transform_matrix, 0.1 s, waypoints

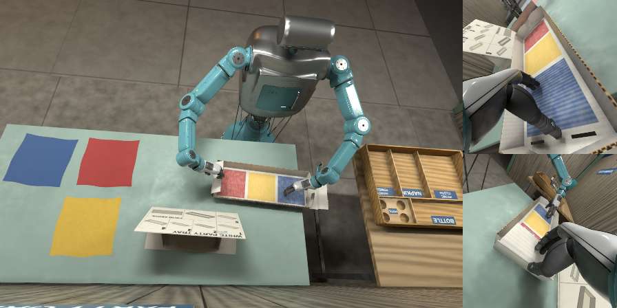R 522 -316 893, 2 11 -99, 14 98 11, 31, tips 15 23 124, 21 70 125, 4 70 125. L 567 126 819, 6 7 -100, -22 97 5, 96, tips 15 12 123, 21 -105 124, 4 -107 125. Base. Camera 960 -376 2076, -42 11 -90, 0 99 13
right matrix: -0.991 0.135 0.019 0.522 0.136 0.985 0.106 -0.316 -0.004 0.108 -0.994 0.893; gripper: 0.031; thumb: 0.015 0.023 0.124; index: 0.021 0.070 0.125; middle: 0.004 0.070 0.125
left matrix: -0.973 -0.222 0.057 0.567 -0.218 0.974 0.067 0.126 -0.070 0.053 -0.996 0.819; gripper: 0.096; thumb: 0.015 0.012 0.123; index: 0.021 -0.105 0.124; middle: 0.004 -0.107 0.125
base: 0.000 0.000 0.000

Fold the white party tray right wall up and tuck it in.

right matrix: -0.993 0.119 0.017 0.525 0.120 0.986 0.117 -0.308 -0.003 0.118 -0.993 0.886; gripper: 0.032; thumb: 0.015 0.023 0.125; middle: 0.004 0.071 0.125
left matrix: -0.974 -0.226 0.030 0.564 -0.221 0.968 0.119 0.130 -0.056 0.110 -0.992 0.804; thumb: 0.016 0.012 0.123; middle: 0.004 -0.104 0.128
